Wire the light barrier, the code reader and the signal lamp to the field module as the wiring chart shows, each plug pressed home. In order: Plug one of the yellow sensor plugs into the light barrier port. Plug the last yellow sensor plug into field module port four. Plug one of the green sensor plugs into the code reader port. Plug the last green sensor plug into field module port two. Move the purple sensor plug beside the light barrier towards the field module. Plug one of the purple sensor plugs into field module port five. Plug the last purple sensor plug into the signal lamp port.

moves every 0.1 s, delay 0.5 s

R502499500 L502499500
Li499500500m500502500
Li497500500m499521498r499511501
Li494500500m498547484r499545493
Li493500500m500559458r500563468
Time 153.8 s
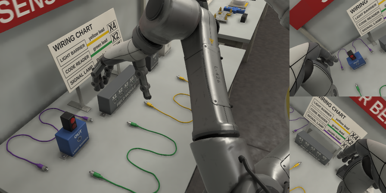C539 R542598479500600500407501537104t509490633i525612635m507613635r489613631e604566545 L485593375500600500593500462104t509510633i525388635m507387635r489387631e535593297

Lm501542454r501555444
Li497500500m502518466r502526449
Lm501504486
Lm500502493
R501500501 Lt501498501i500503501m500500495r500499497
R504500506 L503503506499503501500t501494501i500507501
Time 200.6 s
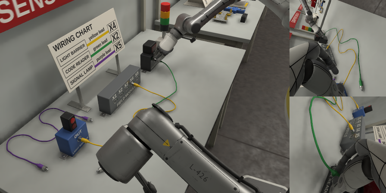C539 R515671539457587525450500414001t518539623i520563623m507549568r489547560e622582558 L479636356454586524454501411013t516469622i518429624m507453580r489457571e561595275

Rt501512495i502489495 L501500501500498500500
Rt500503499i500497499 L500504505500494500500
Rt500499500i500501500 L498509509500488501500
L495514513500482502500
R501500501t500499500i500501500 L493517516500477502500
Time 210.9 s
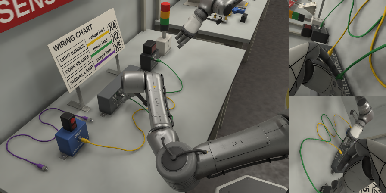C539 R540643526456587523454500411012t516530622i518571624m507547580r489544571e652567559 L477672463452585524456501410001t518461622i519436623m507451567r489453560e519637348

L498498501t503479490
L497498502t503479490
L497499502t503479490
L496499503500500501500t503479491
L495499503t503479490i503516492
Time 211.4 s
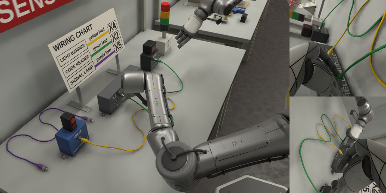C539 R540643526456587523454500411012t516530622i518571624m507547580r489544571e652567559 L477672463452585524456501410001t518461622i519436623m507451567r489453560e519637348

L494498503t503479490
L494498504t503479490
L494499504t503479491
L494499504t503479491
L494499504
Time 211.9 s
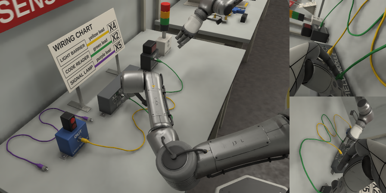C539 R540643526456587523454500411012t516530622i518571624m507547580r489544571e652567559 L477672463452585524457501410001t518461622i519437623m507451567r489453560e519637349

L501500500t502480491i501517491
L502500500t502479491
Lt502479491
Lt502479491
Lt502479491
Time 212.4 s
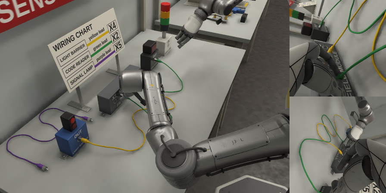C539 R540643526456587523454500411012t516530622i518571624m507547580r489544571e651567559 L475672463452585524457501410001t518461622i522437622m507451567r489453560e519636350

Lt502479491
L500498500t502479491
L501498500t501479491
L502498499t501479491
L503498499t501479491
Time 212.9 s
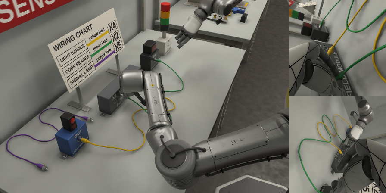C539 R540643526456587523454500411012t516530622i518571624m507547580r489544571e652567559 L475672464452584524456500410002t518462622i519437622m507451567r489453560e519636350

Lt501481492i503515492
Lt501479491i503517491
Lt501479490
Lt501479490
Lt501478490i499515491
Lt501479490
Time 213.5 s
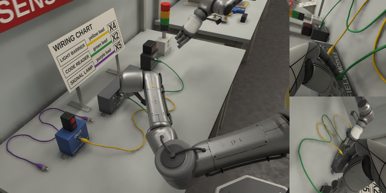C539 R540643526456587523454500411012t516530622i518571624m507547580r489544571e652567559 L475672464452584524457500410002t518462623i519437623m507451567r489453560e519636350

Lt501478490
Lt502478490i496514492
Lt501486494i496512493
Lt500497499i499502499
L502499500t500501500i503500500
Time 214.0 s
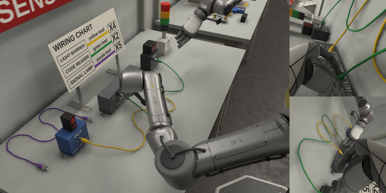C539 R540643526456587523454500411012t516530622i518571624m507547580r489544571e652567559 L475672463452584524457501410001t518462623i526439623m507451567r489453560e519636349

hold
Lt500500499i501499500
L501500499t500500499i501499500
Lt499503499i499495500m500501505r500502504
Lt499506500i496491501m500502508r500501505
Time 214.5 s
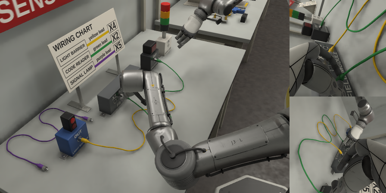C539 R540643526456587523454500411012t516530622i518571624m507547580r489544571e652567559 L476672464452584524457501410003t517463623i524438623m507451567r489453560e519636349

L502497499t499506500i495493501m500502509r500501506
L504490497t500503500i495497501m500501507r500501506
L505481494m500500505r500501505
L506472489t500499500i497500500r500502504
L504469481500499500500
L496476467501497501500m500500501
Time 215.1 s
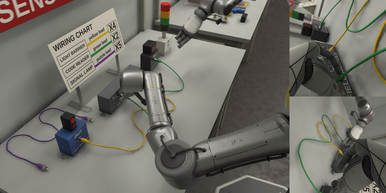C539 R540643526456587523454500411012t516530622i518571624m507547580r489544571e652567559 L476672464452584524456501410009t517467622i525433623m507452572r489454563e519636350

L488485456501496502500r500500501
L484489451501495502500
L483490451501495502500
L483492453500496502500
L482495454500496502500
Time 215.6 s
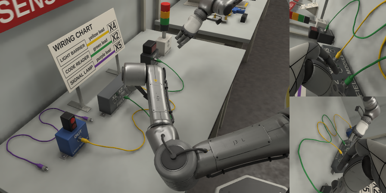C539 R540643526456587523454500411012t516530622i518571624m507547580r489544571e652567559 L478661459451584524457500410013t516470622i519429624m507453579r489456570e518631344

L479496454501496502500
L476497454501496502500
L475498455500496502500
L474499456500496502500
L474500456500496502500
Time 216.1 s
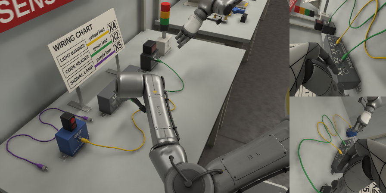C539 R540643526456587523454500411012t516530622i518571624m507547580r489544571e652567559 L470655434446581521465500406013t516470622i518429624m507453580r489456571e523627323

L474500455500496503500
L474500455500496503500
L475500455500496502500
L474501456500496502500
L471503459500496502500
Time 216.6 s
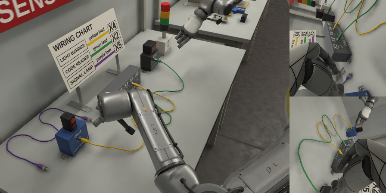C539 R540643526456587523454500411012t516530622i518571624m507547580r489544571e652567559 L456653409441579518472501404013t516470622i518429624m507453580r489456571e529622308

L466508466500496502500
L460512479500496502500
L457516496500496502500
L459518510500497501500e475509545
L464518517
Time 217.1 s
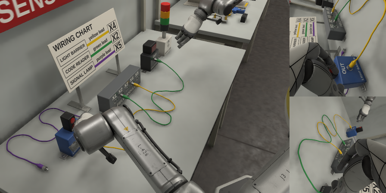C539 R540643526456587523454500411012t516530622i518571624m507547580r489544571e652567559 L441654384437576514478500402013t516470622i518429624m507453580r489456571e534619300

L470516518499498501500
L478515516
L485514513499498501500
L493513507
L498510502
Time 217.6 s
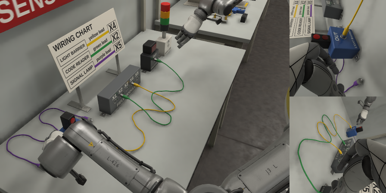C539 R540643526456587523454500411012t516530622i518571624m507547580r489544571e652567559 L419662376435575511484501401013t516470622i518429624m507453580r489456571e527623313

L501505500
hold
hold
hold
hold
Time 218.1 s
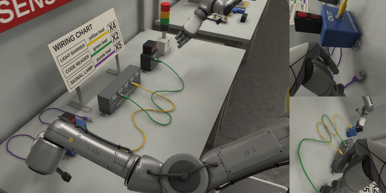C539 R540643526456587523454500411012t516530622i518571624m507547580r489544571e652567559 L408671382434575509486501401013t516470622i518429624m507453580r489456571e519626332

hold
L502498500
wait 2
L502503500
L502508499
L502512499
L502513498
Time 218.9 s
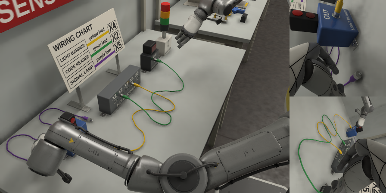C539 R540643526456587523454500411012t516530622i518571624m507547580r489544571e652567559 L408672382434575509487500401013t516470622i518429624m507453580r489456571e519626332

L502513498
L502511499
L502508499
L502505499
L502502499
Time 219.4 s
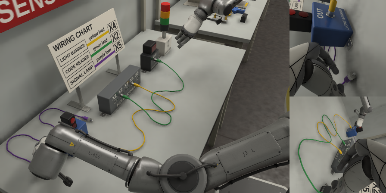C539 R540643526456587523454500411012t516530622i518571624m507547580r489544571e652567559 L408677382434575509487500401013t516470622i518429624m507453580r489456571e519628333

hold
Li499500500
hold
Lt500498500i500502500
L502501499t501495500i501505500
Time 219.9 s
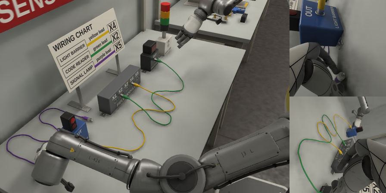C539 R540643526456587523454500411012t516530622i518571624m507547580r489544571e652567559 L408682382434575509487500401013t516470622i518429624m507453580r489456571e520630335

L503502499t501495500
Lt501495500i501505500
L502503498t501495500i501505500
Lt501495500i501506500
L501503498t501495500
Lt500496499i501505498
Lt501489496i502512494m500500497r500500497
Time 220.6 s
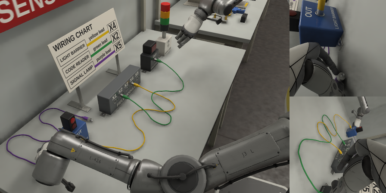C539 R540643526456587523454500411012t516530622i518571624m507547580r489544571e652567559 L408682382434574509487500401007t517465622i518432624m507453580r489456571e520631335

Lt502483492i504519490
L501502498t502481491i504520489m500500496r500500497
L502495499t502482492i504521489m500500497r500500497
L502486499t501483493m500500497r500500497
L500471500500499500500t501485494i501518490m500500497r500500497e497485494
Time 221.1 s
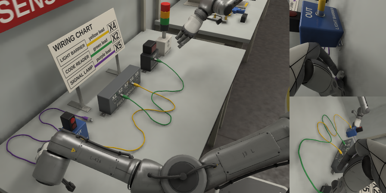C539 R540643526456587523454500411012t516530622i518571624m507547580r489544571e652567559 L408682382434574509487501401002t518461623i518433624m507453580r489456571e520631335

L499458501500498500500t500490497i500513494m500500497r500499497
L499449501500498501500t500493498i500510495m500500497r500499497
L499445503500498500500t501493498i502510496m500500497r500499497
L500444505500497500500t501493498m500500497r500499497
L503446509500497500500t501492498m500499497
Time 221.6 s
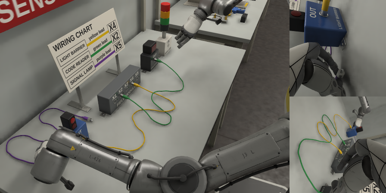C539 R540643526456587523454500411012t516530622i518571624m507547580r489544571e652567559 L408678381434575509487500401000t518459621i520434624m507453574r489456566e520630333

L510455522500498500500
L517466535500498500500t501492497r500499499e498487502
L523482544
L526493548501499500500
L526500549501499500500t501491497i502511495m500499499
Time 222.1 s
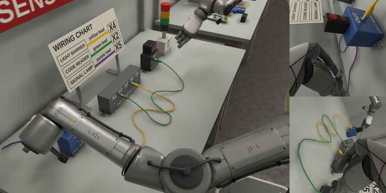C539 R540643526456587523454500411012t516530622i518571624m507547580r489544571e652567559 L407650383434575505492500400000t518460622i519434624m507453570r489455561e518618328

L526501549t501492497i502510495
L527501548500499501500t501492497
L528502547t500492497
L530510541
L531520532501500500500
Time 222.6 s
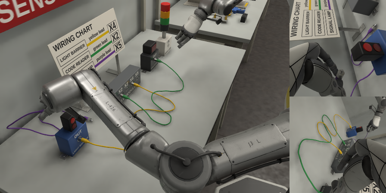C539 R540643526456587523454500411012t516530622i518571624m507547580r489544571e652567559 L416639402434575503495500400000t518460622i519434624m507452568r489454560e518613328

L530533513t501491497i501510495
L528540495500499500500t501491497
L530540483500498500500t501489496i502512494
L534534477500495500500t501487495i503514493
L538523473500491499500t501485494i503516491
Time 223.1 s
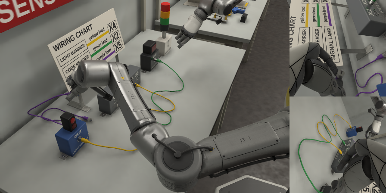C539 R540643526456587523454500411012t516530622i518571624m507547580r489544571e652567559 L432642430433575502497500400001t518460622i519435624m507451567r489454560e516619337

L540512471500488498500t502483493i504518490
L541505469500486498500t502482492i504520489
L543503468500484499500t502482492
L543503468500484499500t502482493
L543504470499483498500t502482492
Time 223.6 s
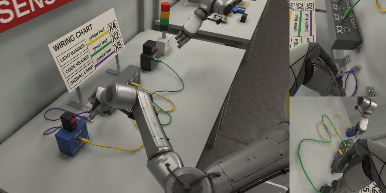C539 R540643526456587523454500411012t516530622i518571624m507547580r489544571e652567559 L449662425433575498503500400001t518460622i519435624m507451567r489454560e523634328

L540504475499482498500t503481492
L536504482499481498500
L531504488499480498500
L527504492499480499500
L525506494499480499500
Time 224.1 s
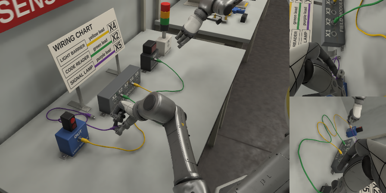C539 R540643526456587523454500411012t516530622i518571624m507547580r489544571e652567559 L470665410437576484527501404000t518460622i518435623m507451567r489454560e535645313

L524507493499480499500
L524507493499480499500t503481491e500517525
L524506495499481499500t503481491e497510524
L519504500500486499500t503481491e480482513
L514502508500491499500t503481492e456441504
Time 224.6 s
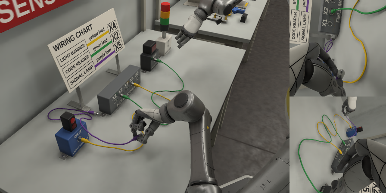C539 R540643526456587523454500411012t516530622i518571624m507547580r489544571e652567559 L491668400450578462561501421000t518460622i519435623m507451567r489454560e540655315

L510503505499492498500t503481492e445406504
L508503498499490498500t503481492e456411509
L509502499500488498500t503481491e469430523
L513503510500486498500t503481491e471434545
L514504518500485498500t503481491e475435558
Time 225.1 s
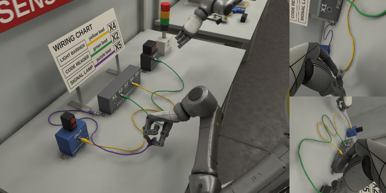C539 R540643526456587523454500411012t516530622i518571624m507547580r489544571e651567559 L503671398464579450582501443000t518460622i519435623m507451567r489454560e538658325

L514504520499484499500t503481492e484450563
L514505520499484499500t503481492e492468559
L512508519500486499500t503481492e497484547
L509510516500489499500t503481491e500496536
L506511511500493499500t503481491e501499526
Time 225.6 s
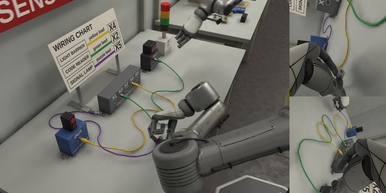C539 R540643526456587523454500411012t516530622i518571624m507547580r489544571e652567559 L510674402476579444592501461000t518459622i519435623m507451567r489454560e516618336

L504510507500496500500t503481491e501498518
L502506503t503481491
L501502500t502485494i503515493
Lt501489496i502512495
Lt502487494i503514493
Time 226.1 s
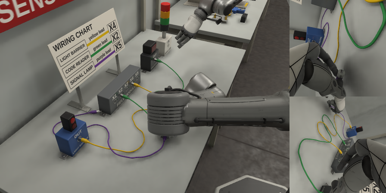C539 R540643526456587523454500411012t516530622i518571624m507547580r489544571e652567559 L516679412491579439599500484000t518459622i519435623m507451567r489454560e512603363

Lt501489495i502512494
Lt501496498i501505498e500498501
L500500499t500500501i499500500e500492503
L500499500t500501500i500499500
Li500499500
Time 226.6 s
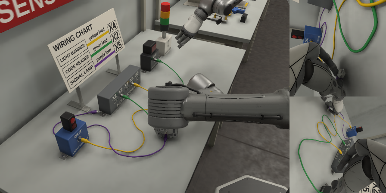C539 R540643526456587523454500411012t516530622i518571624m507547580r489544571e652567559 L517681413492579439599500487000t518459622i519435624m507451567r489454560e512603368

Lt500501500i500499500
Lt500502500i500497500
Lt499508500i500493500m500501503r500501503
Li499494500m500502507r500501506
L501493499i499497500m500502508r500501506e500489503
